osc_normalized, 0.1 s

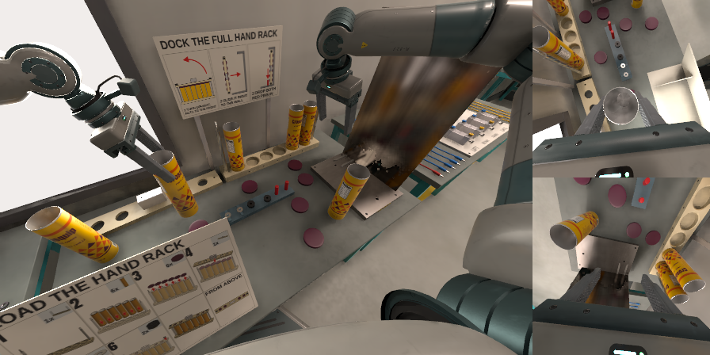R 609 -348 315, 16 -35 -92, 93 38 1, 96. L 525 171 289, 4 -33 -94, -99 -14 1, 63. Base. Camera 134 -16 624, 66 -14 -73, -21 -98 0

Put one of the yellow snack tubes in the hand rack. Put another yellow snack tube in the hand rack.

[-0.154, -0.031, -0.045, -0.001, 0.000, -0.082, -0.49, 0.096, -0.150, -0.001, -0.003, 0.005, 0.121, 0.15, 0.000, 0.000, 0.000]
